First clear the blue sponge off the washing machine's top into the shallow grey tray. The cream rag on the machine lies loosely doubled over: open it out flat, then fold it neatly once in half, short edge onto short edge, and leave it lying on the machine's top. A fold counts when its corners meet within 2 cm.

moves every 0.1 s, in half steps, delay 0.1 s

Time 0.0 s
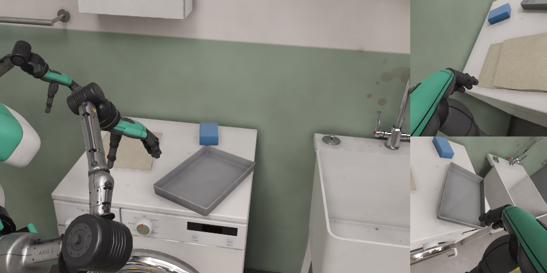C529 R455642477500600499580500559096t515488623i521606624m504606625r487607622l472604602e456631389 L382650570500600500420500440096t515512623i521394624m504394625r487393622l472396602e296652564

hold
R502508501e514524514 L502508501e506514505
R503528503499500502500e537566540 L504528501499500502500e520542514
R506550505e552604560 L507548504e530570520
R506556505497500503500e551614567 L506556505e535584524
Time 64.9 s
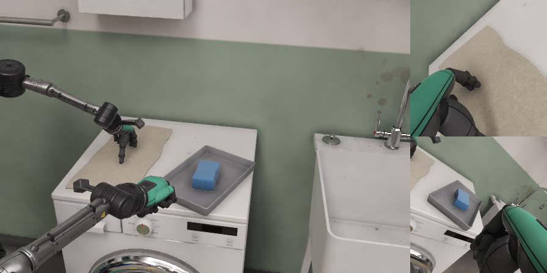C529 R473656444515594531540465585000t521544580i518545624m506544574r490540566l477539560e415613337 L433689565500600502482502402093t515509623i524403625m506399625r490460566l479461560e348621556

L499508502t500491501i500506500m500506500
Li500506500m500506500
Lt500495501i500506501m500506501
L500508503t500498501i500506501m500506501
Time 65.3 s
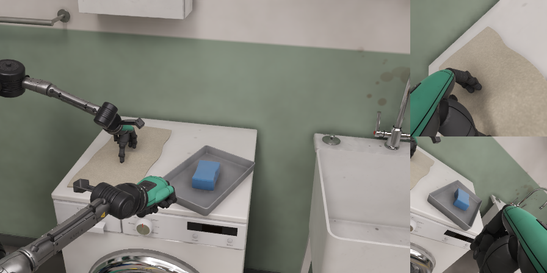C529 R473656444515594531540465585000t521544580i518545624m506544574r490540566l477539560e415613337 L433689565500600502482502402081t515504624i524410625m506405625r490460566l479461560e348621556

Li500506500m500506500
Li500503500m500505500
Lt501498501i500503500m500505500
L498506499i500505500m500505500
Lt501499500i500504500m500505500
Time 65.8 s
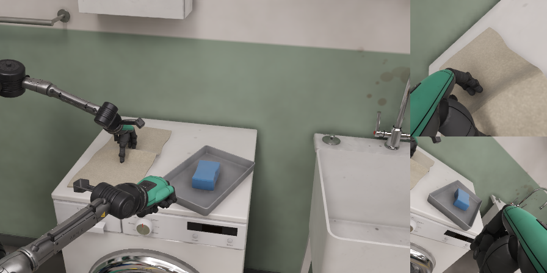C529 R473656444515594531540465585000t521544580i518545624m506544574r490540566l477539560e415613337 L434689565500600502482502402078t514505624i523415626m506410625r490460566l479461560e348621556

L500508500i500504500m500505500
Li500505500m500505500
Lm500505500
Lt501499501i500505500m500505500
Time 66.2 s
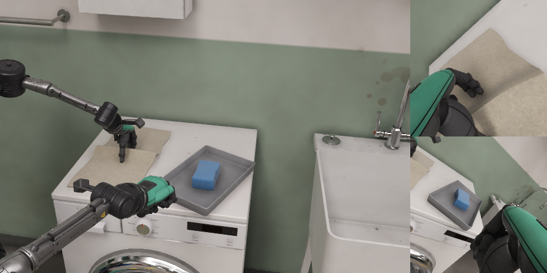C529 R473656444515594531540465585000t521544580i518545624m506544574r490540566l477539560e415613337 L434689565500600503482503402072t514506624i524421626m506417625r490460566l479461560e348621556

L498508499i500505500m500505500
Li500505500m500505500
Li500506500m500505500
Li500506500m500505500
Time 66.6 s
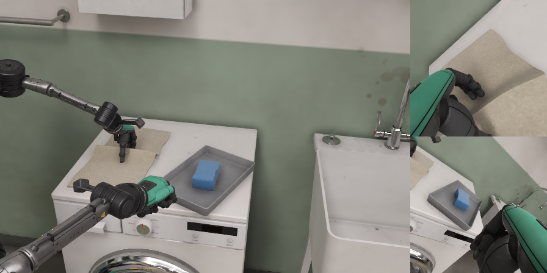C529 R473656444515594531540465585000t521544580i518545624m506544574r490540566l477539560e415613337 L433689565500600502482502402067t515505625i524425626m506421625r490460566l479461560e348621556

Lt500501500i500506500m500505500
L498508499i500506500m500505500
Li500507500m500505500
Li500507500m500505500
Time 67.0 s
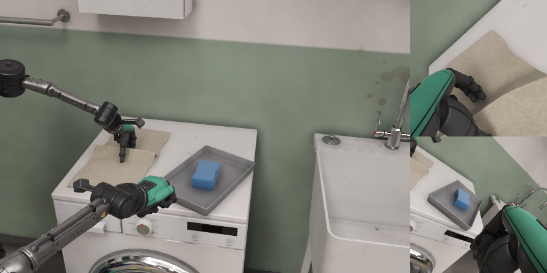C529 R473656444515594531540465585000t521544580i518545624m506544574r490540566l477539560e415613337 L433689565500600502482502402061t515505625i524431626m506427625r490460566l479461560e348621556

Li500507499m500505500
L500508497i500507499m500505500
Li500507499m500505500
Lm500505500
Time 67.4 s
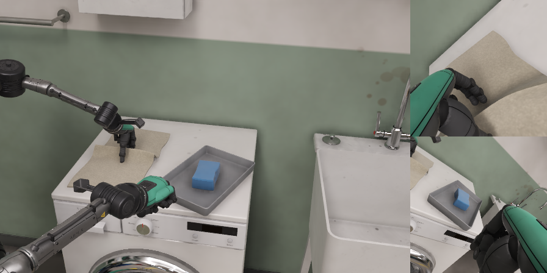C529 R473656444515594531540465585000t521544580i518545624m506544574r490540566l477539560e415613337 L434689565500600502482502402054t514505625i524439625m506433625r490460566l479461560e348621556

Li500505500m500504500
Li500505500m500504500
Li500505500m500504500
Li500505500m500504500
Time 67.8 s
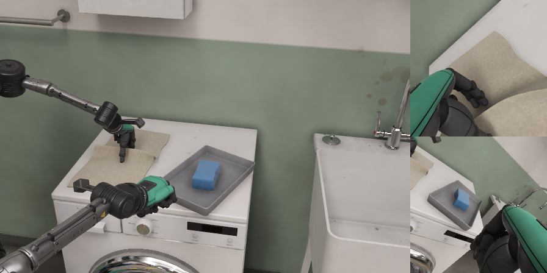C529 R473656444515594531540465585000t521544580i518545624m506544574r490540566l477539560e415613337 L434689565500600502482502402048t514505625i524445626m506439625r490460566l479461560e348621556

Li500506500m500504501
Li500506499m500504500
Li500506499m500505500
Lm500505500
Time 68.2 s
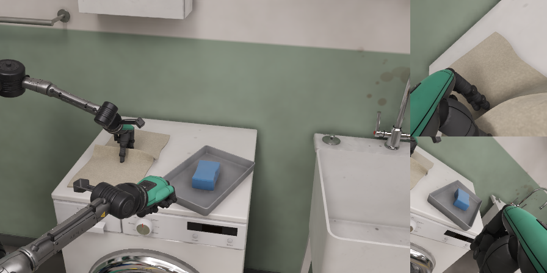C529 R473656444515594531540465585000t521544580i518545624m506544574r490540566l477539560e415613337 L434689565500600502482502402043t514505625i524451625m506443625r490460566l479461560e348621556

Lm500505500
Lm500505500
Lm500505500
Lm500505500
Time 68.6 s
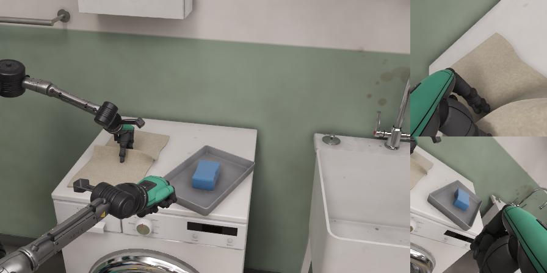C529 R473656444515594531540465585000t521544580i518545624m506544574r490540566l477539560e415613337 L434689565500600502482502402038t514505625i523455624m506449625r490460566l479461560e348621556

Lt501487502i498504498m499505497r500500499l500500499
Lt501471501i496510495m499510493r500500497l500500497
Lt502457498i494514492m498514489
Li497508495m500510493r500500497l501500497
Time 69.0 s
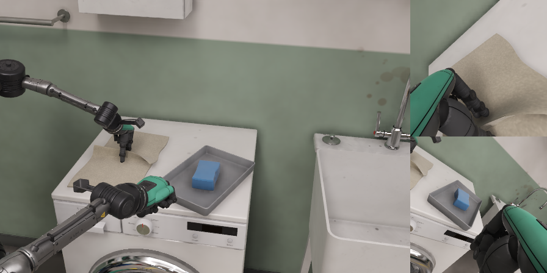C529 R473656444515594531540465585000t521544580i518545624m506544574r490540566l477539560e415613337 L434689565500600502482502402018t514495626i519464619m504458620r490460564l479461558e348621556

Lm500504497r500500497l501499497
Lt504465487m499505499r500500497
Lr500500497l500500498
Lr500500497l500500498
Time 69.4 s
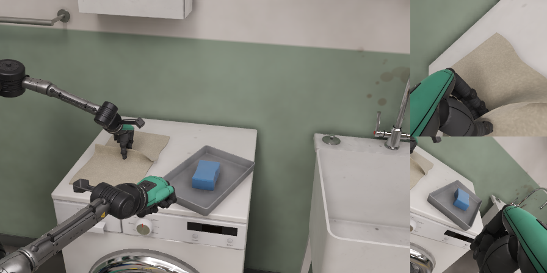C529 R473656444515594531540465585000t521544580i518545624m506544574r490540566l477539560e415613337 L434689565500600502482502402003t514481625i520463620m505464617r491460561l479460555e348621556

Ll500500498
L497504503r499499498l500499498
L499486502
L499462502503500500500l500499499
L500432500r500499499l500499499
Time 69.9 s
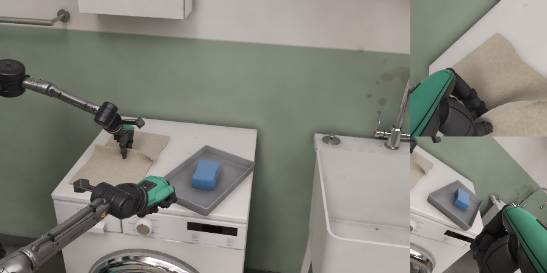C529 R473657444515594531540465585000t521544580i518545624m506544574r490540566l477539560e415613337 L433688565500600502482502402002t514482624i520463620m505465617r490460558l479460552e348621556

L498416499503500500500
L498410499503500500500r500499499l500499499e494458498
L498412499504500501500r500498499
L502410501506500500500
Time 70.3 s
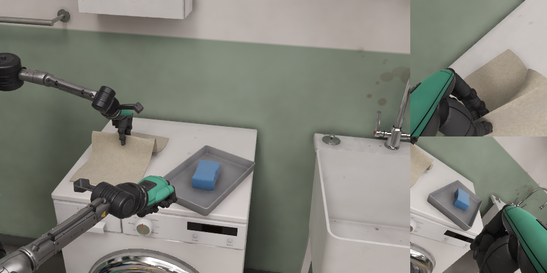C529 R473656444515594531540465585000t521544580i518545624m506544574r490540566l477539560e415613337 L433673565501600505482505402002t514482624i520463620m505465617r490459557l478458551e346615556

L502410504506500500500
L502410510506500500500
L503410515507500498500e499462492
L503410521510500498500e499460489
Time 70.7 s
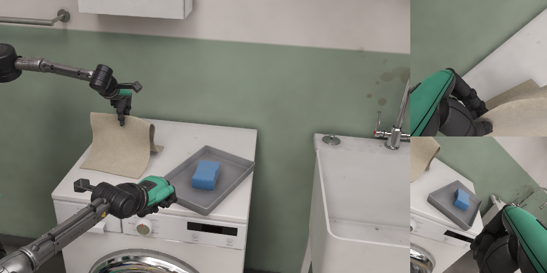C529 R473656444515594531540465585000t521544580i518545624m506544574r490540566l477539560e415613337 L434654566501600509482509402002t514481624i520463620m505465618r490457556l478458551e345608555

L505410528511500499500e500462487
L507414535511500499500
L509420545513500498500
L510436556513500498500
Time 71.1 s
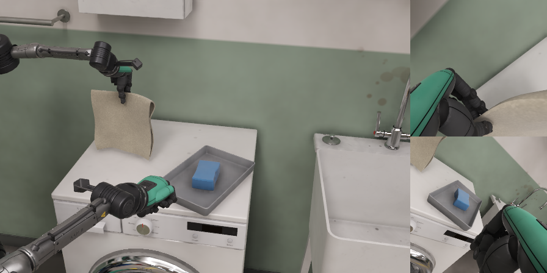C529 R473656444515594531540465585000t521544580i518545624m506544574r490540566l477539560e415613337 L435636572502599516482516403003t514481624i520463620m505464618r490457556l478458551e345600553

L512454566511500496500m499505497
L513474574510500498500
L516490577507500498500
L516498577507500498500
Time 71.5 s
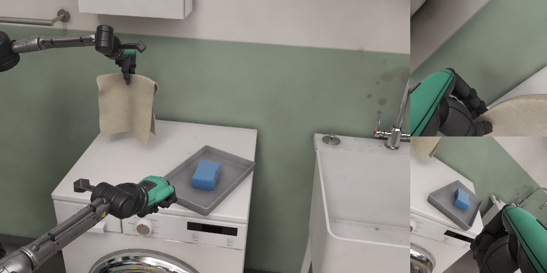C529 R473656444515594531540465585000t521544580i518545624m506544574r490540566l477539560e415613337 L437626585504597523482523404003t514481624i520463620m505464618r490457556l478458551e347599551

L513500574507500498500e518506494
L511500564e515502492
L508500549504500498500
L506500526
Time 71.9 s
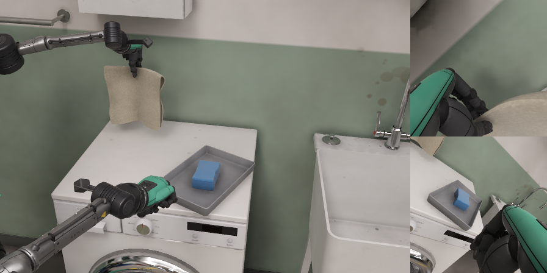C529 R473657444515594531540466585000t521544580i518545624m506544574r490540566l477539560e415613337 L440625600504596527483527405003t515481624i520463620m505464618r490457556l478458551e351600550

hold
L500500500
hold
hold
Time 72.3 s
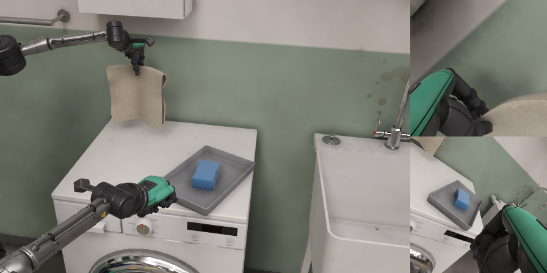C529 R473656444515594531540465585000t521544580i518545624m506544574r490540566l477539560e415613337 L441625604504596528483528406003t515481624i520463620m505464618r490457556l478458551e352600549

hold
hold
hold
hold
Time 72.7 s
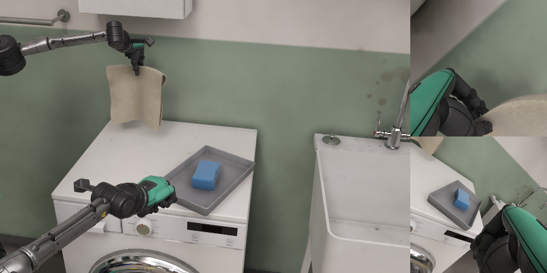C529 R473657444515594531540465585000t521544580i518545624m506544574r490540566l477539560e415613337 L441626604505596528483528406003t515481624i520463620m505464618r490457556l478458551e352601549

hold
hold
hold
hold
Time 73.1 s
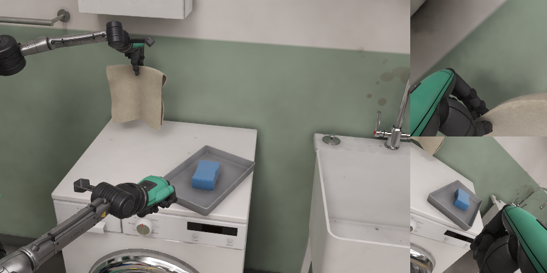C529 R473657444515594531540465585000t521544580i518545624m506544574r490540566l477539560e415613337 L441626604505596528483528406003t515481624i520463620m505464618r490457556l478458551e352601549

hold
hold
hold
hold
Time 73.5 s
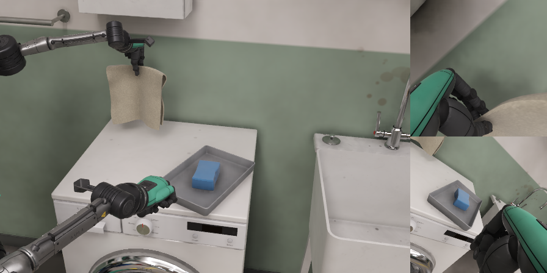C529 R473657444515594531540465585000t521544580i518545624m506544574r490540566l477539560e415613337 L441626604505596528483528406003t515481624i520463620m505464618r490457556l478458551e352601549

hold
hold
hold
hold
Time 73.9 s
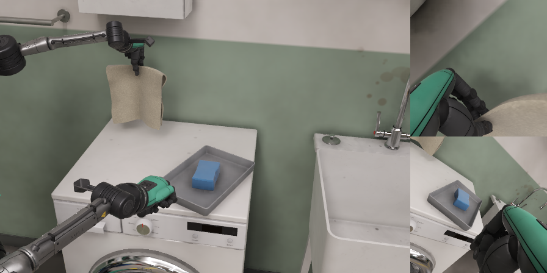C529 R473657444515594531540465585000t521544580i518545624m506544574r490540566l477539560e415613337 L441626604505596528483528406003t515481624i520463620m505464618r490457556l478458551e352601549

hold
hold
hold
hold
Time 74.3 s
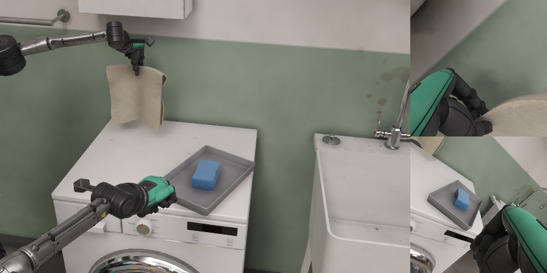C529 R473657444515594531540465585000t521544580i518545624m506544574r490540566l477539560e415613337 L441626604505596528483528406003t515481624i520463620m505464618r490457556l478458551e352601549

hold
hold
hold
hold
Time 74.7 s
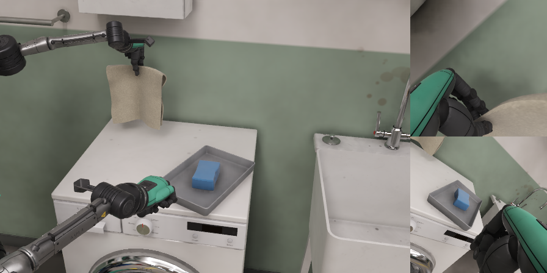C529 R473657444515594531540465585000t521544580i518545624m506544574r490540566l477539560e415613337 L441626604505596528483528406003t515481624i520463620m505464618r490457556l478458551e352601549

hold
hold
hold
hold
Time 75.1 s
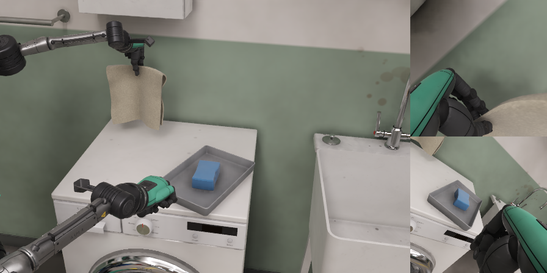C529 R473657444515594531540465585000t521544580i518545624m506544574r490540566l477539560e415613337 L441626604505596528483528406003t515481624i520463620m505464618r490457556l478458551e352601549

hold
hold
hold
hold
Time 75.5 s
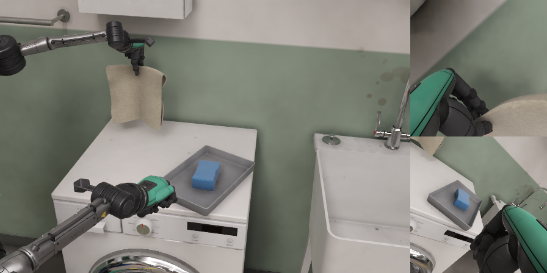C529 R473657444515594531540465585000t521544580i518545624m506544574r490540566l477539560e415613337 L441626604505596528483528406003t515481624i520463620m505464618r490457556l478458551e352601549

hold
hold
L496518489503498500500
L494538479504498498500
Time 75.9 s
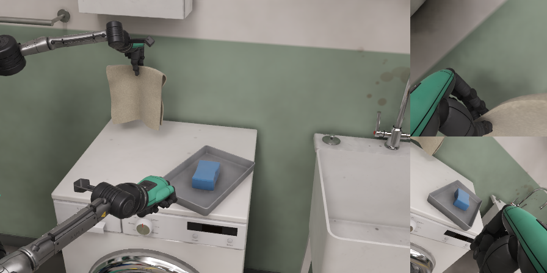C529 R473657444515594531540465585000t521544580i518545624m506544574r490540566l477539560e415613337 L441626604505596528483528406003t515481624i520463620m505464618r490457556l478458551e351601550

L492552472506496500500
L492552467507494498500
L490548453507496498500
L488540443506498500500
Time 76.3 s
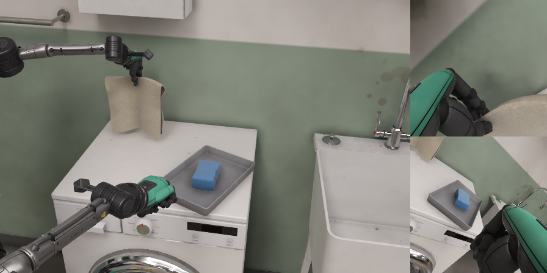C529 R473657444515594531540466585000t521544580i518545624m506544574r490540566l477539560e415613337 L439635599505595532486533407003t514481624i520462620m505464618r490457556l478458551e349603552

L486530436506498500500
L486526433506498500500e497498503
L486524430506500500500e497494497
L487524429507500501500
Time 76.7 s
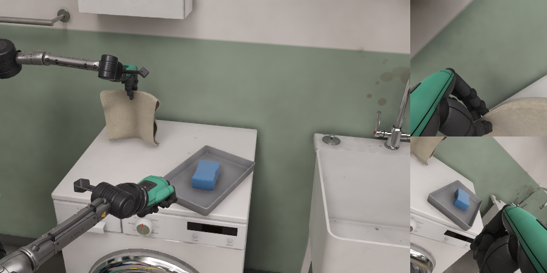C529 R473656444515594531540465585000t521544580i518545624m506544574r490540566l477539560e415613337 L437642586505593537487537408003t514481624i520462620m505464619r490457556l478458551e347605554

L487528429507500501500
L487532429507500501500
L487536432508500499500
L487538431508500499500
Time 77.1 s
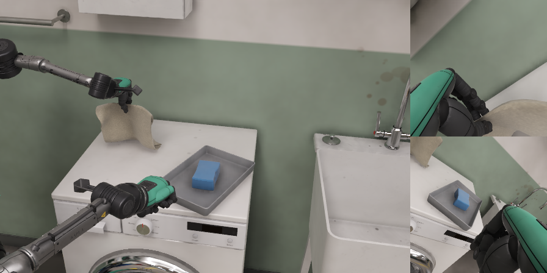C529 R473657444515594531540465585000t521544580i518545624m506544574r490540566l477539560e415613337 L434648572506590542487543411003t515480624i520462621m505463619r490457556l478458551e348605553

L487542431508500499500e525510489
L488544434510500498500e531510485
L488546437511500499500e537514481
L488548440511500499500e542512475
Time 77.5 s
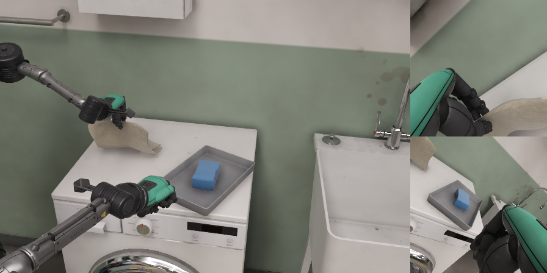C529 R473657444515594531540466585000t521544580i518545624m506544574r490540566l477539560e415613337 L432657557507586550488550414003t515480624i520462621m505463619r490457556l478458551e355608550

L488550443511500499500e543494468
L490550447511500499500e546488461
L490552450511498499500e548498459
L490554453511498499500e546512461
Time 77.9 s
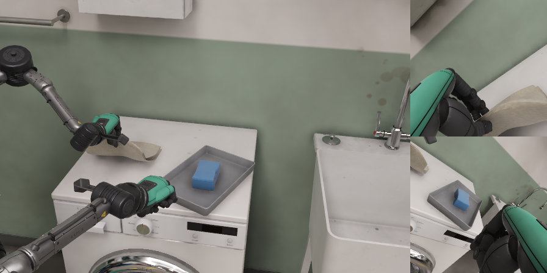C529 R473657444515594531540466585000t521544580i518545624m506544574r490540566l477539560e415613337 L430666547508582556488557419003t515480624i521462621m505463619r490457556l478458551e361607545

L489556454511500499500e545522462
L491554455511500499500e546516455
L492546454508500499500e545504447
L492534454506500500500e541496443
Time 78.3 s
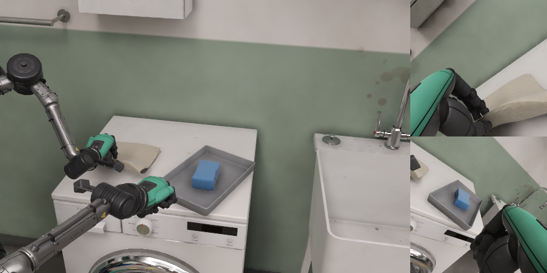C529 R473657444515594531540466585000t521544580i518545624m506544574r490540566l477539560e415613337 L428679536509576564489565425003t515480624i521461621m505463619r490457556l478458551e374610533

L491526455503500500500e535492443
L491516458503500500500e527494452
L492512459e522496458
L493512465e520500462
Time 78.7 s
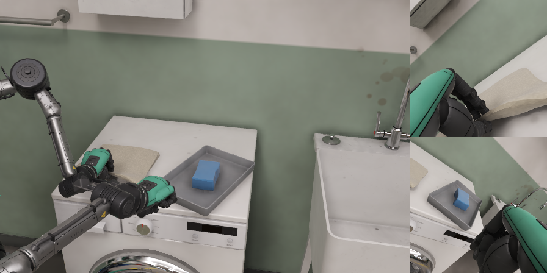C529 R473657444515594531540465585000t521544580i518545624m506544574r490540566l477539560e415613337 L426684527509574567489567427003t515480624i521461621m505462620r490457556l478458551e380610523

L497506479500498500500
hold
L498500499500500500500
hold
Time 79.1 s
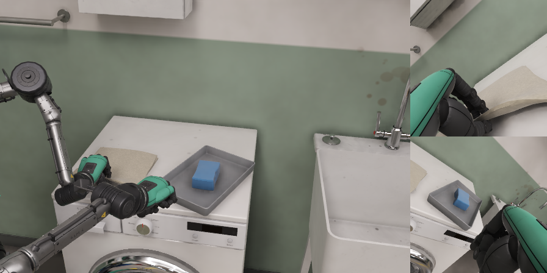C529 R473657444515594531540465585000t521544580i518545624m506544574r490540566l477539560e415613337 L426685524509574567490567427003t515480624i521461621m505462620r490457556l478458551e381609520

hold
hold
Lt503470490i498505497m500503497l500500501
Lt502483497i503488504m501486504r500501502l501502502
Lt500499500i505470505m502467506r500502507l501502507
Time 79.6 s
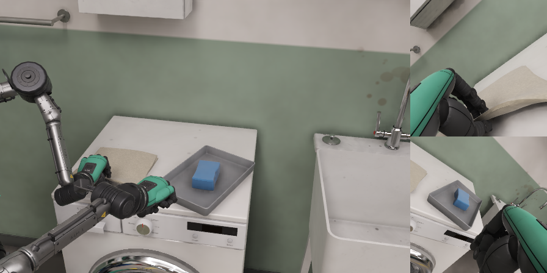C529 R473657444515594531540465585000t521544580i518545624m506544574r490540566l477539560e415613337 L426685524509574567490568427004t515478624i521459622m505460620r490457556l478458552e381609520

Lt500507500i503467504m501466505r500502506l501502507
Lt499514501i501473501m500474502l500501506
Lt499509500i498484499m500486500r500500502
L500498500t500503500i499493499r500500502
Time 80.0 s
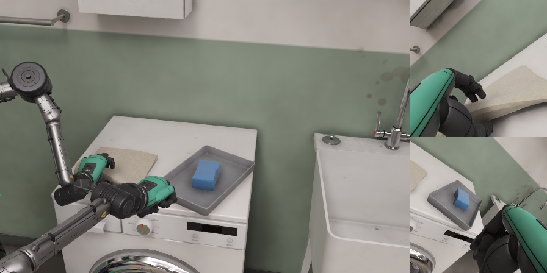C529 R473657444515594531540465585000t521544580i518545624m506544574r490540566l477539560e415613337 L426685524509574567490567427044t515483624i524424626m506424625r490459563l478461559e381609520

Lr500500502
Lr500500502
Lr500500502
hold
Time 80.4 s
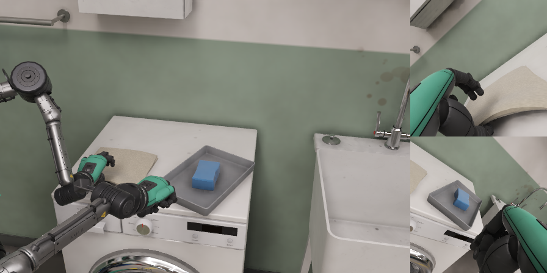C529 R473657444515594531540465585000t521544580i518545624m506544574r490540566l477539560e415613337 L426685524509574567490567427048t515485624i524422625m506421625r490460565l478461559e381609520

hold
Lt500501501
L500500500
L499498492497500500500
L495494475492500501500
L493490462486500501500
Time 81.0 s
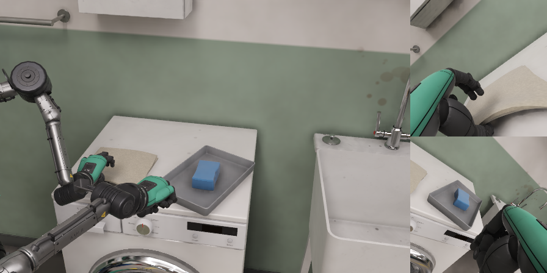C529 R473657444515594531540465585000t521544580i518545624m506544574r490540566l477539560e415613337 L425684521509576565489566425049t515485625i524422625m506421625r490460566l478461559e381609520

L491486455482500503500
L487476463480504504500t500500499
L482460474478508507500
L479444490475512508500
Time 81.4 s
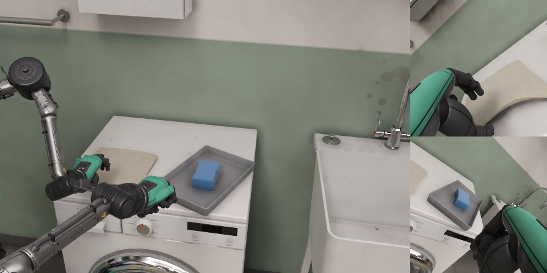C529 R473657444515594531540465585000t521544580i518545624m506544574r490540566l477539560e415613337 L423681514508583555487556418049t515485624i524422625m506421625r490460566l478461559e380607521

L476432501472514508500
L474426506472516508500
L474426509472518508500e416430552
L475426511472518508500e409422536
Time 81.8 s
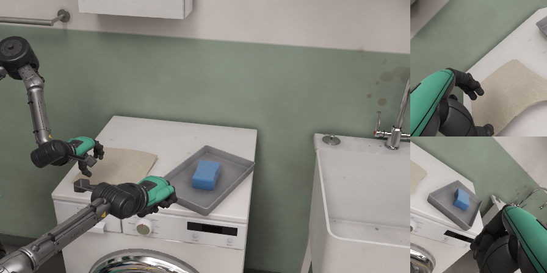C529 R473657444515594531540465585000t521544580i518545624m506544574r490540566l477539560e415613337 L418668513509592537475538411049t515485624i524422625m506421625r490460566l478461559e368597533

L475426508472516511500e406438536
L476434506474514509500e415470541
L482446506479512506500e432488537
L488462505486508504500e455494522
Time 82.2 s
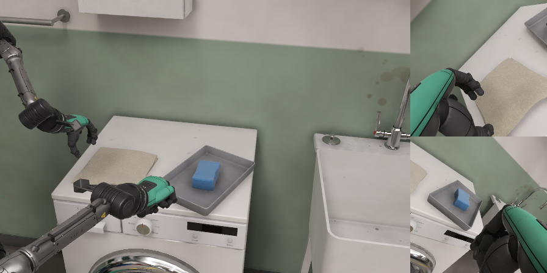C529 R473656444515594531540465585000t521544580i518545624m506544574r490540566l477539560e415613337 L413654513507598518462519409049t515485624i524422625m506421625r490460566l478461559e350585541

hold
hold
hold
L500500500500500500500
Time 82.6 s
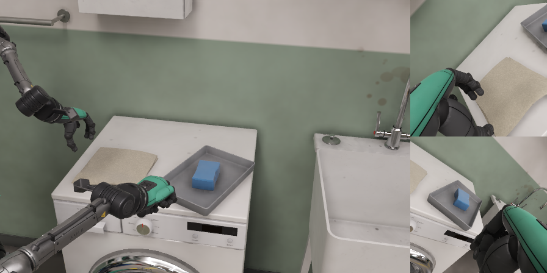C529 R473657444515594531540465585000t521544580i518545624m506544574r490540566l477539560e415613337 L412650514506599514460515410049t515485624i524422625m506421625r490460566l478461559e344584544

Rt500501502i499505502m500500501
Rt499499516i498517504m499501511r500499505l501500501
Rt497482538i499538505m498509531r499501524l501498514
Rt494454541i500548501m498537546r498527550l499510538
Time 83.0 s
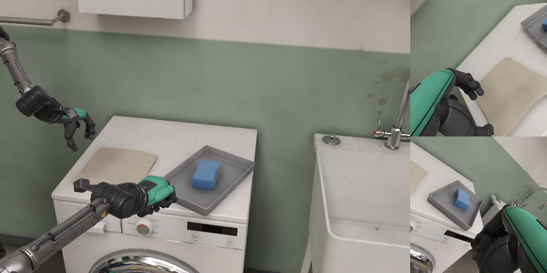C529 R473656444515594531540465585000t520544589i517553626m506544581r490539569l478539561e415613337 L412650514506599514460515410049t515485624i524422625m506421625r490460566l478461559e344584544

Rt496449527i503545497m498559538r498554550l495542546
Rt497461507i505528495m499553519r498564529l493562529
Rt499482498i504516496m500526503r500537508l496555505
Rt500493498i502507498m500510500r500517498l499526495
